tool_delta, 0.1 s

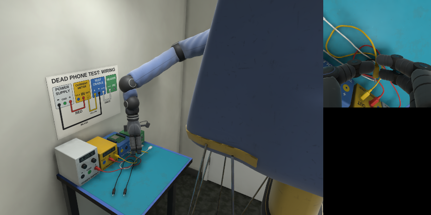R -127 592 890, 7 98 -17, 22 -18 -96, 4, tips 0 -16 158, 15 7 160, -15 14 160. Camera 660, 0 35 94, 100 -1 0

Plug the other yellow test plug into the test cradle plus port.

R489493501499496516496t500504498i500497498m500496498
